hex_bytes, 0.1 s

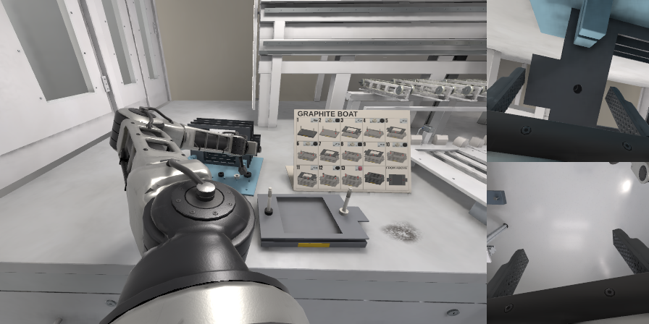R 243 236 -603, 0 100 0, -23 0 97, 110. L 11 333 751, 18 43 88, -98 0 20, 105. Base. Head 77 28. Camera 1259, 0 47 88, 100 0 0

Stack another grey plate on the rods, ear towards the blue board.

80080080080080080000080780180480A80E8060CA800800800800800
